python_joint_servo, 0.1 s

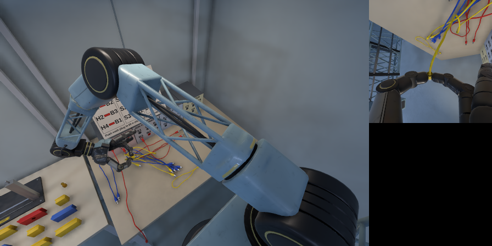R joints -11 72 25 78 136 -95 -88, 628 148 236, -44 -71 -55, 81 -58 9, 5, tips 0 -17 159, 30 120 161, 0 12 162, -30 126 155. Torso joints 816. Camera 142 217 952, 51 -42 -75, -64 -77 0
arm.servo_j([-0.197, 1.250, 0.430, 1.360, 2.369, -1.665, -1.536])
arm.gripper.move(0.005)
arm.move_thumb(0.000, -0.017, 0.159)
arm.move_index(0.030, 0.120, 0.161)
arm.move_middle(0.000, 0.012, 0.162)
arm.move_ring(-0.030, 0.126, 0.155)
torso.move(0.816)

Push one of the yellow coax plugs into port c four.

arm.servo_j([-0.234, 1.192, 0.408, 1.389, 2.315, -1.825, -1.660])
arm.gripper.move(0.000)
arm.move_thumb(0.000, 0.000, 0.148)
arm.move_index(0.030, 0.126, 0.155)
arm.move_middle(0.000, -0.015, 0.142)
arm.move_ring(-0.030, 0.126, 0.156)
